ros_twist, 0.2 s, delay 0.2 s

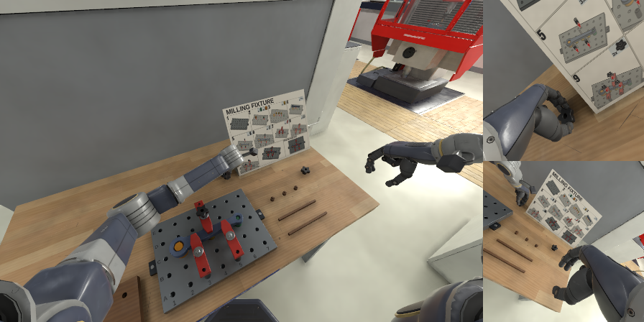R 434 -398 1093, 0 1 -100, 90 44 0, 41, tips 15 19 124, 24 74 125, 7 75 126, -10 40 66, -21 39 60. L 621 68 878, 0 1 -100, -90 -45 0, 26, tips 15 -25 124, 24 -65 125, 6 -67 125, -10 -40 63, -21 -39 57. Base. Head 0 46. Camera 115 -2 1481, 70 0 -72, 0 -100 0

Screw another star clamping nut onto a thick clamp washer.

right_twist: {linear: {x: 0.000, y: 0.000, z: 0.000}, angular: {x: 0.00, y: 0.00, z: 0.00}}
right_gripper: {position: 0.041}
right_thumb: {thumb_x: 0.000, thumb_y: 0.000, thumb_z: 0.000}
right_index: {index_x: 0.000, index_y: 0.000, index_z: 0.000}
right_middle: {middle_x: 0.000, middle_y: 0.000, middle_z: 0.000}
right_ring: {ring_x: 0.000, ring_y: 0.000, ring_z: 0.000}
right_little: {little_x: 0.000, little_y: 0.000, little_z: 0.000}
left_twist: {linear: {x: -0.093, y: -0.015, z: 0.086}, angular: {x: 0.02, y: -0.04, z: -0.33}}
left_gripper: {position: 0.011}
left_thumb: {thumb_x: 0.000, thumb_y: 0.000, thumb_z: 0.000}
left_index: {index_x: 0.005, index_y: -0.001, index_z: 0.003}
left_middle: {middle_x: 0.000, middle_y: 0.000, middle_z: 0.000}
left_ring: {ring_x: 0.001, ring_y: -0.005, ring_z: -0.013}
left_little: {little_x: -0.003, little_y: 0.001, little_z: -0.008}
cmd_vel: {linear: {x: 0.000, y: 0.000}, angular: {z: 0.00}}
head: {pan: 0.00, tilt: 0.00}
